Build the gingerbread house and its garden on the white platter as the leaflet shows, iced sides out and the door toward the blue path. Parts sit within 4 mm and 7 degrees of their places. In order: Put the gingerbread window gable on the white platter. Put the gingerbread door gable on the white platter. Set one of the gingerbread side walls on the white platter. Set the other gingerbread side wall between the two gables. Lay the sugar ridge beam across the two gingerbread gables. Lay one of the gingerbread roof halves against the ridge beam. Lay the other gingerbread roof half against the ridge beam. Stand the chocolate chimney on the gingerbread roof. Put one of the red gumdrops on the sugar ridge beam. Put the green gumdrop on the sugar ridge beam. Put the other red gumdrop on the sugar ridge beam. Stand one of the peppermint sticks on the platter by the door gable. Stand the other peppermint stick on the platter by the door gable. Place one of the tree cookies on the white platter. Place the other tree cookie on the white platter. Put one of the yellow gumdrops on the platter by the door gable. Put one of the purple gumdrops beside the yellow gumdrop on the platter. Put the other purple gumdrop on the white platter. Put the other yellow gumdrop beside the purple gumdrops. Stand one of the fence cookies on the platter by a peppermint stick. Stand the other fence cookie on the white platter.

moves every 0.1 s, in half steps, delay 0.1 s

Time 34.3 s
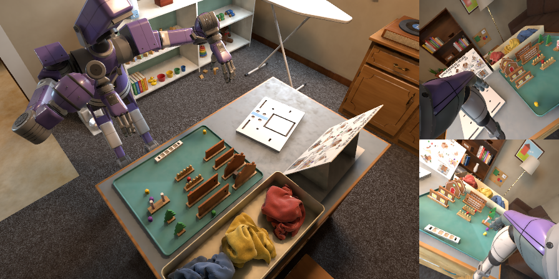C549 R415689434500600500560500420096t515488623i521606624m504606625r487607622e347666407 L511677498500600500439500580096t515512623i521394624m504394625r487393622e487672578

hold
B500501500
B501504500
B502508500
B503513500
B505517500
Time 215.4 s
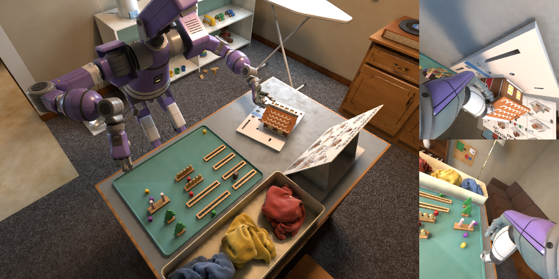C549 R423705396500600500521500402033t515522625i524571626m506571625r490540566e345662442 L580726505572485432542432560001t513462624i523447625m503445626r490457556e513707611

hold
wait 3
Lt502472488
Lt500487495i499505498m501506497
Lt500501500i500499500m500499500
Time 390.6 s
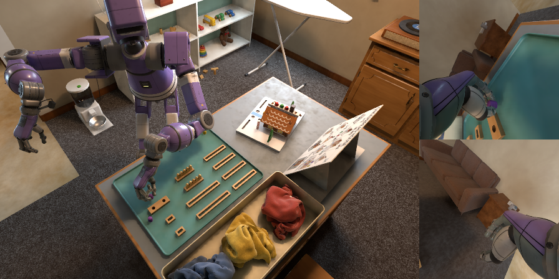C549 R327705418500600500458500409033t515522625i524571626m506571625r490540566e292662502 L440737380528591469577499564011t515467624i524440626m506442625r490460560e490717463

L564462533498502500500t502492498i499505499
L579476539t502490497r500499499
L587486540t502490497i499506498m500503498r500499498
L586488542500500500500t501489497m500504498
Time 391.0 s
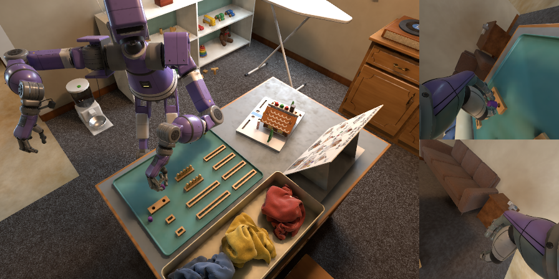C549 R327705418500600500458500409033t515522625i524571626m506571625r490540566e292662502 L454730387527590467578499563010t515466624i524440626m506442625r490459558e501716467

L586488542498500500500t501490497r500499499
L591490539i498507498
L593490537498500498500t502490497r500499499
L591490539
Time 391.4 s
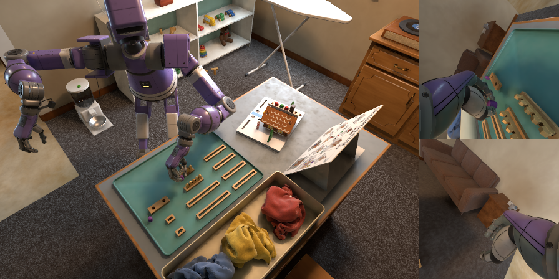C549 R327705418500600500458500409033t515522625i524571626m506571625r490540566e292662502 L473727396528590466578500563010t515466624i524440626m506442625r490457556e516713480

L588490543498502500500t502493498i499505498m500502499
L584492542498502500500r500500501e555464574
L584492542
L584494544t501492498i499506498
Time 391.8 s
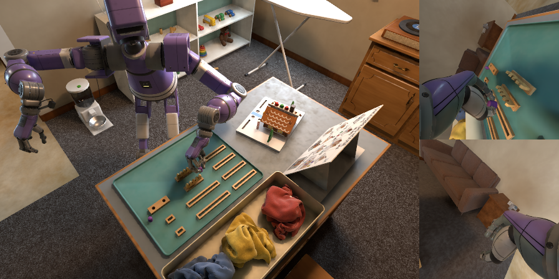C549 R327705418500600500458500409033t515522625i524571626m506571625r490540566e292662502 L489726404528589464578501562010t515467624i524440626m506442625r490457556e530706495

L582496546498500498500t501493498e535454581
L582498546
L584500546498502500500t501492498e506494574
L583500548498502500500m500503499
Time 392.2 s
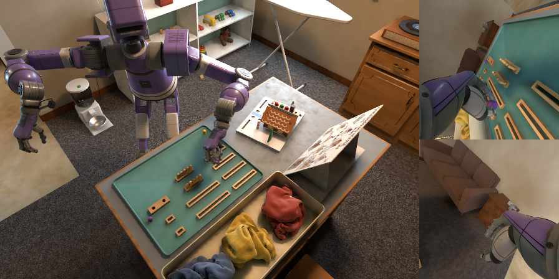C549 R327705418500600500458500409033t515522625i524571626m506571625r490540566e292662502 L509724415528588462579501562010t515467624i524440626m506442625r490457557e537696512

L582498556498500498500t501490497i498507498
L575496561
L566498567500500498500t502490497r500500499
L557500576498500500500m500504499
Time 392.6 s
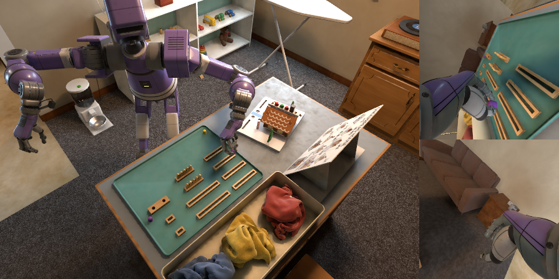C549 R327705418500600500458500409033t515522625i524571626m506571625r490540566e292662502 L526723427528587460579502561010t515466624i524440626m506442625r490457557e535701527

L549502585
L538504589
L529506594
L523506595
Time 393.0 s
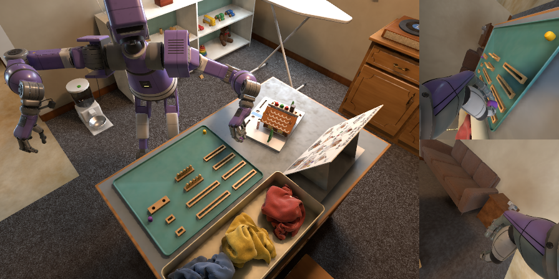C549 R327705418500600500458500409033t515522625i524571626m506571625r490540566e292662502 L535723445528586458580503560010t515466624i524440626m506442625r490457556e527708540

L519508596500500500500
L517510596
L517510596
L523510597502500500500
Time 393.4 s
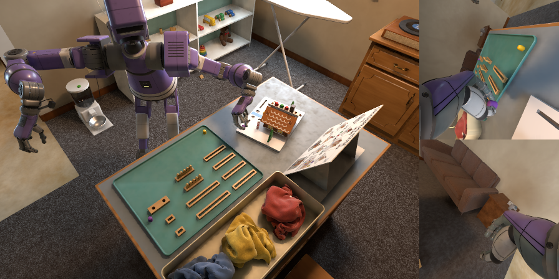C549 R327705418500600500458500409033t515522625i524571626m506571625r490540566e292662502 L540724465529586458580503560010t515466624i524440626m506442625r490457556e517711554

L530512592
L540514588
L552518579500500500500
L560522567
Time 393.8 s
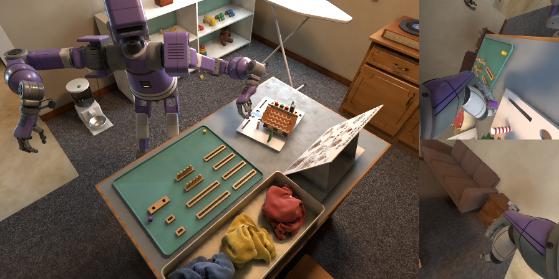C549 R327705418500600500458500409033t515522625i524571626m506571625r490540566e292662502 L546726482529586458580503560010t515466624i524440626m506442625r490457556e508711563

L564528553
L565534539
L557540523
L538540504502500500500
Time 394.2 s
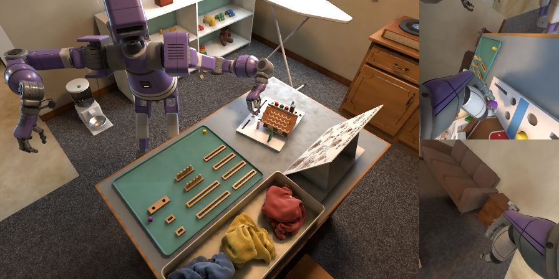C549 R327705418500600500458500409033t515522625i524571626m506571625r490540566e292662502 L561732494529586457580503560010t515466624i524440626m506442625r490457556e509710564

L523534496
L513524494t500492498i499506498m500503498
L507514497t500493498m500502498r500500501
Lm500502499
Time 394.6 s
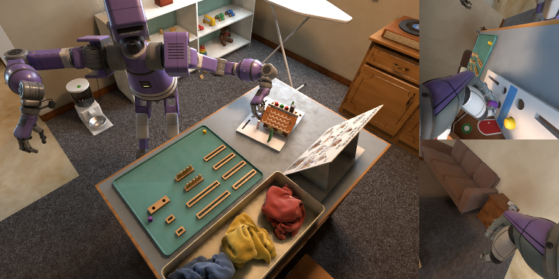C549 R327705418500600500458500409033t515522625i524571626m506571625r490540566e292662502 L566738494528586458580503560010t515466624i524440626m506442625r490457556e512710561

Li499505498
Lt501493498
hold
hold
